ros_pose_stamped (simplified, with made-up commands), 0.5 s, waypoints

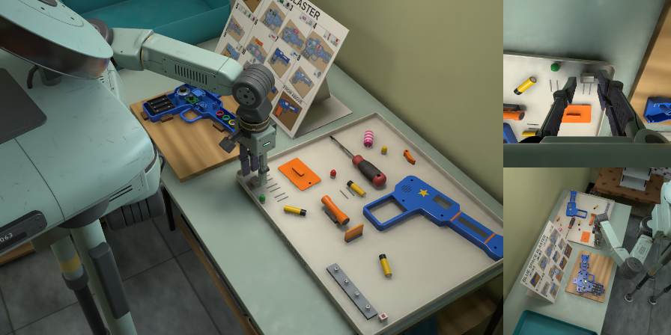R 537 12 43, 0 0 -100, 6 100 0, 37. Base. Camera -41 -734 1004, 43 56 -71, 78 -62 -3
pose: {position: {x: 0.5365, y: 0.0115, z: 0.0429}, orientation: {x: 0.029, y: 1.000, z: 0.001, w: 0.002}}
gripper: {position: 0.0366}
base: {forward: 0.0000, left: 0.0000, turn_left: 0.000}

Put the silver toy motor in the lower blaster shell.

pose: {position: {x: 0.5367, y: 0.0117, z: 0.0335}, orientation: {x: 0.030, y: 1.000, z: 0.001, w: 0.003}}
